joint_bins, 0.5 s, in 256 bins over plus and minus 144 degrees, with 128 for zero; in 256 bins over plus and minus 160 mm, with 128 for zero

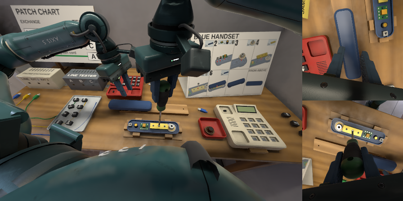R joints 110 3 -75 102 112 -100 -124, 291 67 209, 2 1 -100, -74 68 -1, 31. L joints 100 69 -84 125 -69 89 -37, 348 225 126, -2 -24 -97, -100 8 0, 30. Torso joints 289. Base. Head 21 48. Camera 103 28 395, 63 24 -74, 35 -94 0

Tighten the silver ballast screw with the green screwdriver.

124 127 130 128 125 126 101 0 128 128 128 128 128 128 128 69 129 128 128 128 128 128
